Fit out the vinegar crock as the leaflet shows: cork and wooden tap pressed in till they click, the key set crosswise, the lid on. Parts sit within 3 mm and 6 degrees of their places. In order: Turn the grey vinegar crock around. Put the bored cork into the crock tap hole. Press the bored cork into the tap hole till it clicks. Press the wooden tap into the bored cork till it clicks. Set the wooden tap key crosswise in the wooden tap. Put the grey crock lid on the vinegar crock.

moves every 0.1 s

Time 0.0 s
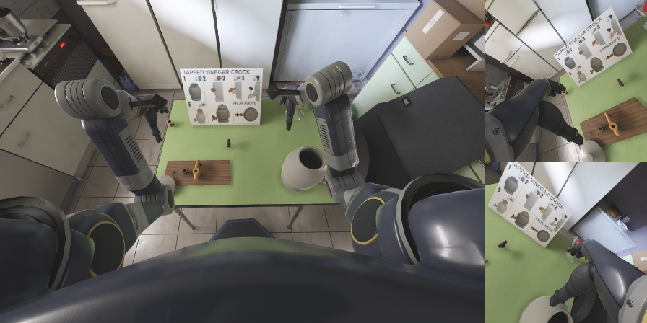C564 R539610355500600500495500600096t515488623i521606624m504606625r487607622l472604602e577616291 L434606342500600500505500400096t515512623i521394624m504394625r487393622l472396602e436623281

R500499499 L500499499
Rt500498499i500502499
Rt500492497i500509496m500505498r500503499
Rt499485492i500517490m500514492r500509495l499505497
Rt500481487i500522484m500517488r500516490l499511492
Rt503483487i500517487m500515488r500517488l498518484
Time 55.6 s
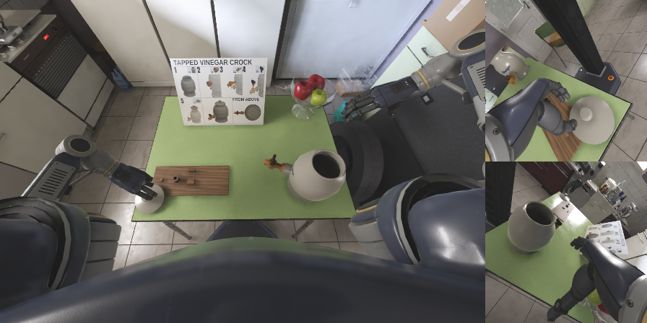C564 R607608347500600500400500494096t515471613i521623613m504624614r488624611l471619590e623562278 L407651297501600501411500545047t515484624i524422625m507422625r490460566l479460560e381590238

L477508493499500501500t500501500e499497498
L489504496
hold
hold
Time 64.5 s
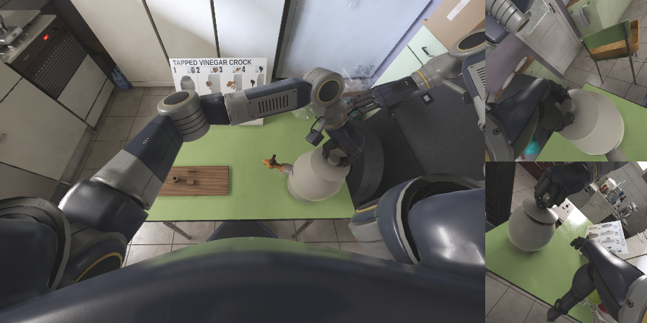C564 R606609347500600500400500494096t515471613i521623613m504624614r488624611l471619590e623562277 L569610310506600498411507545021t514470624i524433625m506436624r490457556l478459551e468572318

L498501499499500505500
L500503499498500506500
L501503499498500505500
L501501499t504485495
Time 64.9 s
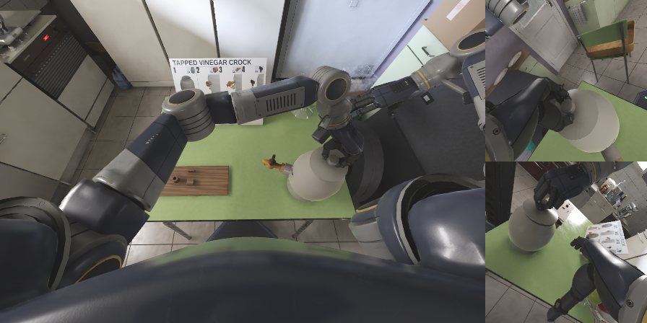C564 R606609347500600500400500494096t515471613i521623613m504624614r488624611l471619590e622562277 L569611310499600496411501545021t514470624i524432625m506436624r490457556l478459551e471571317

L500500499
L500500499
hold
hold
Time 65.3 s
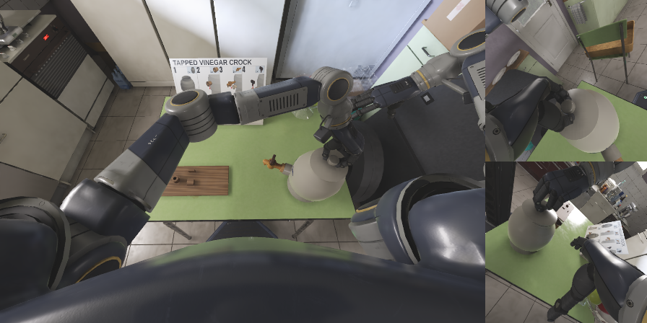C564 R606608347500600500400500494096t515471613i521623613m504624614r488624611l471619590e623562277 L570612311499600496411501545021t515471624i524433625m506437624r490457556l478459551e472571317

L499499498
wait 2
Lt501493498i499505499m500502499
Lt500501500i500501500m500501500
Lt500502500i500498500m500498500
L498496498t500502500i500497500m500497500
L498486498t501502500i500496500m500496500
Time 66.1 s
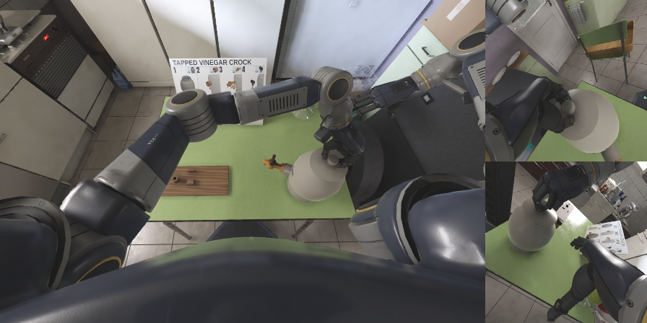C564 R606609346500600500400500494096t515471613i521623613m504624614r488624611l471619590e622562277 L569611310498600496411501545027t514475624i524430625m506434625r490457556l478459551e472571317

L495475497t501499500i500499500m500500499e499486503
L483471495t501507500i500493500m500492500r500502502l500501501e487485507
L469473493t500505500i500497500m500494500r500501504e474489510
L459478491t500513500i500489500m500486501r500503505l501502505
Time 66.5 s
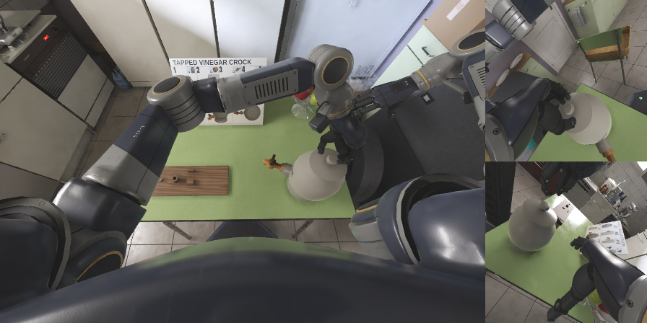C564 R606608347499600500400500494096t515471613i521623613m504624614r488624611l471619590e622561277 L560599308499600496411501545038t515480624i524425626m506427625r490458558l478459552e466565320

L455483489t500504500i500498500m500496501r500501506
L455484489t500509501i500492500m500491501l500501503
L459485490t500503500i500498500m500498500r500499504l500500502e465497503
L467488492t500506500i500495500m500494500r500500502l500500502
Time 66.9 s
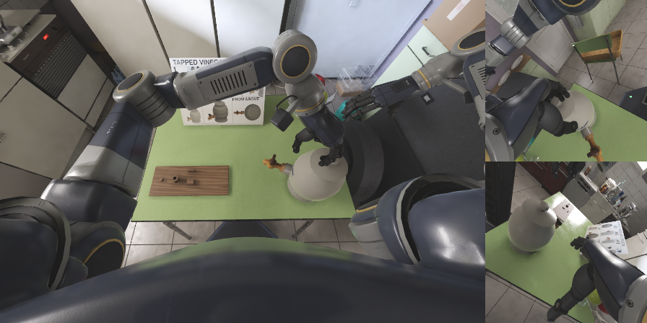C564 R607608347500600500400500494096t515471613i521623613m504624614r488624611l471619590e623561277 L542592304499600497411501545054t515488625i524418626m506419625r490459564l478461557e449565323

L476492494r500500502
L487496496l500500502
hold
hold
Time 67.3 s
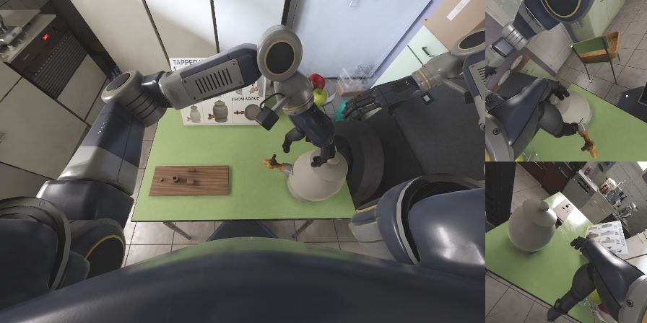C564 R607608347500600500400500494096t515471613i521623613m504624614r488624611l471619590e623561277 L538591303499600496411501545060t515491624i524416626m506416626r490459565l478461559e443565323

Ll501500501
hold
hold
hold
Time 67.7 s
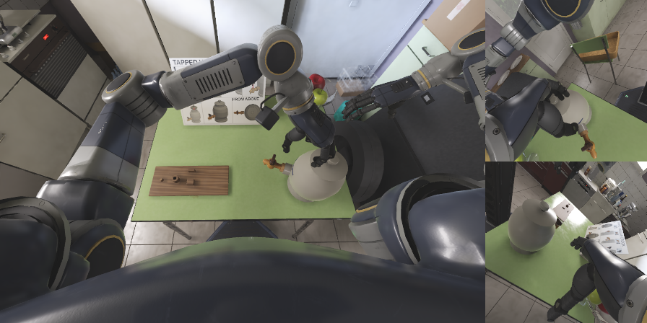C564 R607608347500600500400500494096t515471613i521623613m504624614r488624611l471619590e623561277 L538591303499600496411501545060t515491624i524416626m506415626r490459566l479461560e444565323

hold
hold
hold
hold
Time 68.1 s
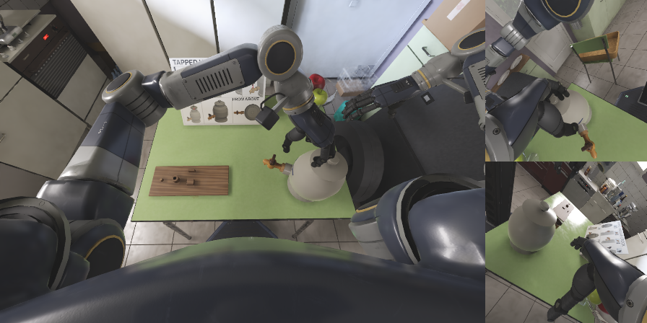C564 R607608347500600500400500494096t515471613i521623613m504624614r488624611l471619590e623561277 L538591304499600496411501545060t515491624i524416626m506415626r490459566l479461560e444565323

done
